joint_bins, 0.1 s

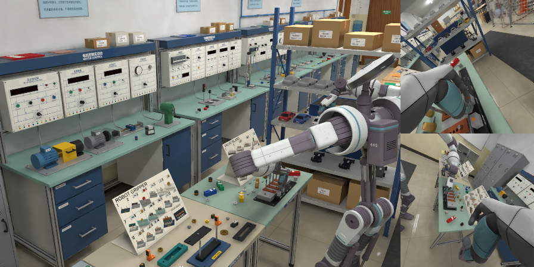R joints 108 74 -96 97 125 -72 -62, 597 -401 384, 0 0 -100, 17 99 0, 22, tips 24 29 133, 25 88 135, 9 54 92. L joints 61 63 -89 125 54 -35 3, 433 131 54, 1 -3 -100, -42 91 -3, 6, tips 22 -41 153, 23 -79 154, 9 -55 79. Torso joints 558. Base. Camera -1105 1653 1169, 81 -49 -34, -52 -86 0

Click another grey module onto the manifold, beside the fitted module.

128 128 128 128 128 128 128 47 128 128 128 128 128 128 128 128 128 128 128 128 128 127 128 128 0 128 128 128 128 128 128 128 128 128 128 128 128 128
